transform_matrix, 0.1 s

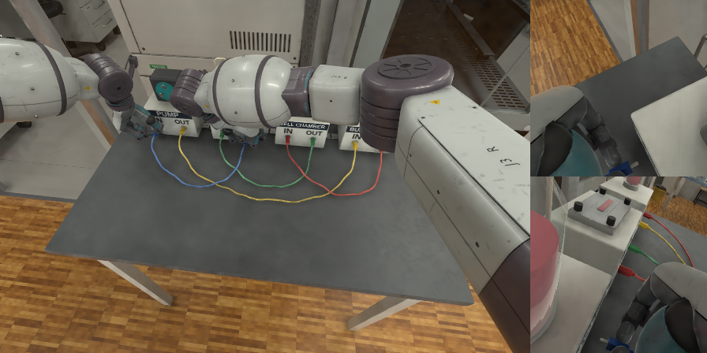R 728 139 38, 20 5 -98, -1 -100 -5, 0, tips 25 43 133, 27 70 136, 9 56 79. L 728 432 37, 18 -49 -85, -1 -87 50, 0, tips 25 -42 133, 27 -68 136, 9 -56 78. Base. Head 7 53. Camera 165 9 628, 60 7 -80, 12 -99 0
right matrix: 0.980 -0.008 0.201 0.728 -0.018 -0.999 0.049 0.139 0.200 -0.052 -0.978 0.038; gripper: 0.000; thumb: 0.025 0.043 0.133; index: 0.027 0.070 0.136; middle: 0.009 0.056 0.079
left matrix: 0.984 -0.012 0.178 0.728 0.079 -0.866 -0.494 0.432 0.160 0.500 -0.851 0.037; gripper: 0.000; thumb: 0.025 -0.042 0.133; index: 0.027 -0.068 0.136; middle: 0.009 -0.056 0.078
base: 0.000 0.000 0.000
head: 0.122 0.926

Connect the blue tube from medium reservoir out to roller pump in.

right matrix: 0.979 -0.007 0.206 0.735 -0.018 -0.999 0.051 0.140 0.205 -0.053 -0.977 0.037; thumb: 0.026 0.047 0.131; index: 0.027 0.066 0.134; middle: 0.009 0.056 0.078
left matrix: 0.984 -0.012 0.179 0.734 0.080 -0.866 -0.493 0.432 0.161 0.499 -0.851 0.035; thumb: 0.025 -0.046 0.131; index: 0.028 -0.064 0.133
